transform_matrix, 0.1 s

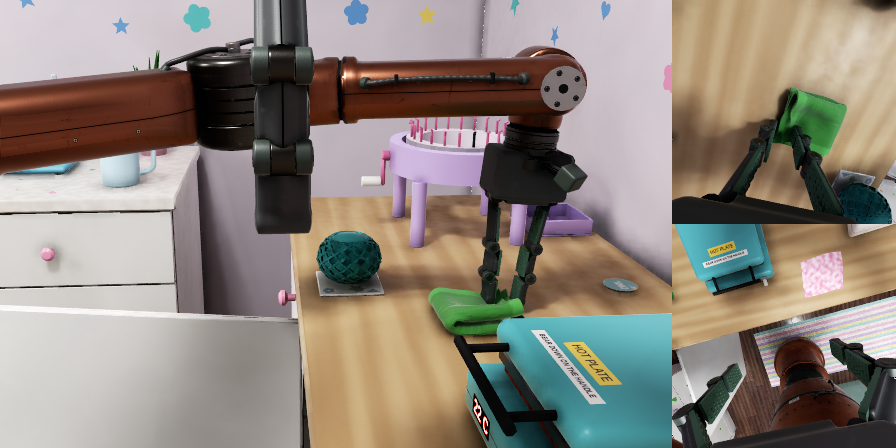R 510 26 1041, 0 0 -100, 0 -100 0, 138. L 804 450 796, -8 0 -100, -100 -2 8, 27. Camera 504 -363 1145, 9 95 -30, 100 -9 1
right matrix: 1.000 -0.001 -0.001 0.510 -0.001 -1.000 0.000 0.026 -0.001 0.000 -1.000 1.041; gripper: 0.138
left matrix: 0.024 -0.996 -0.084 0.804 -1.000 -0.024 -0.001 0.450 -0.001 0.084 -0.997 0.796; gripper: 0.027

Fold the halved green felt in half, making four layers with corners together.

right matrix: 1.000 0.000 0.000 0.510 0.000 -1.000 0.000 0.026 0.000 0.000 -1.000 1.041
left matrix: 0.025 -0.996 -0.082 0.804 -1.000 -0.025 -0.001 0.450 -0.001 0.082 -0.997 0.796; gripper: 0.000
